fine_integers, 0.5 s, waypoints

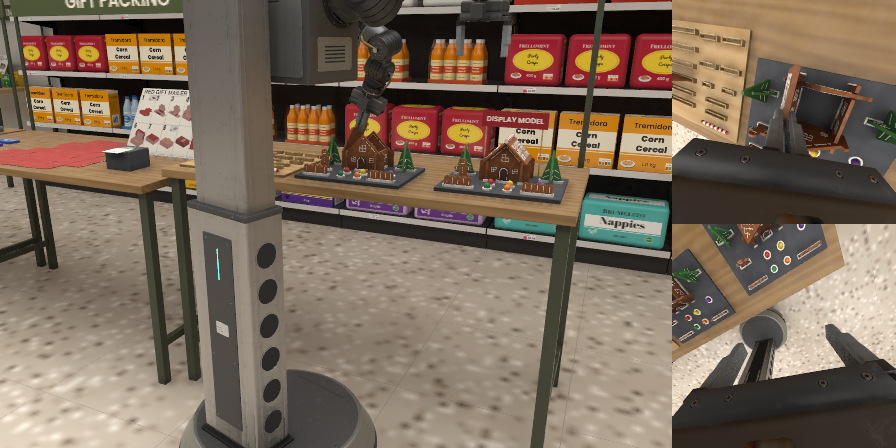R 422 -342 1245, 0 0 -100, 0 -100 0, 110. L 537 135 999, 6 42 -91, 24 -89 -39, 5. Base. Camera -988 -1056 1285, 73 62 -31, 65 -76 0
42216,-34193,124531,-31414,14,2,11000,53673,13523,99919,-27006,-3150,-1519,483,0,0,0

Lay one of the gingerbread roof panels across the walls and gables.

42289,-34103,124511,-31418,10,31,11000,53728,13526,99649,-27007,-3149,-1531,4483,49,2,-3
